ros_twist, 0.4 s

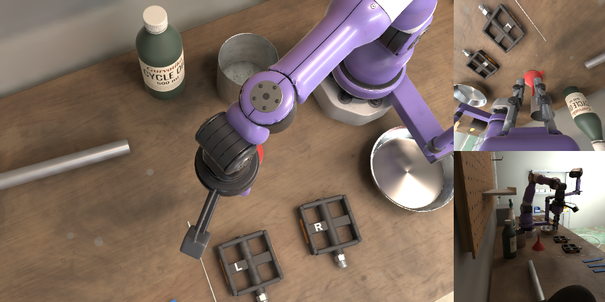R 313 105 153, -10 -5 -99, 71 -70 -4, 17. Camera 413 236 739, -19 -28 -94, -90 43 5

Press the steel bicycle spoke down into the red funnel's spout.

twist: {linear: {x: 0.070, y: 0.002, z: -0.132}, angular: {x: -0.22, y: 0.05, z: 0.68}}
gripper: {position: 0.017}
